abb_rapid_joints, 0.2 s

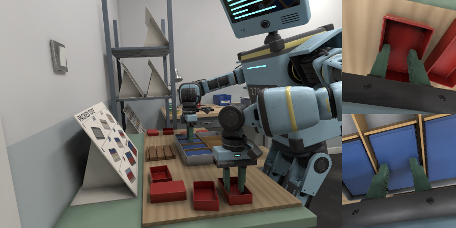R joints 88 16 -86 93 -106 90 -106, 444 -24 66, 1 0 -100, -5 100 0, 36. L joints 73 72 -76 110 -105 79 -52, 395 392 33, 0 0 -100, 100 -1 0, 30. Torso joints 490. Base. Camera 610 909 344, -8 -98 -16, -99 9 -5
T_ROB_R: MoveAbsJ [88.1,16.1,-86.4,93.2,-105.9,89.8,-106.1], vmax, fine, tool0;
T_ROB_R: g_MoveTo 35.7;
T_ROB_L: MoveAbsJ [72.8,71.7,-75.9,110.5,-104.6,78.6,-51.7], vmax, fine, tool0;
T_ROB_L: g_MoveTo 30.1;
Set_torso [489.7];
Set_base [0.0,0.0,0.0];

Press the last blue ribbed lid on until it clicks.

T_ROB_R: MoveAbsJ [87.7,16.0,-86.7,93.0,-106.3,89.4,-106.1], vmax, fine, tool0;
Set_base [0.0,-0.1,0.0];
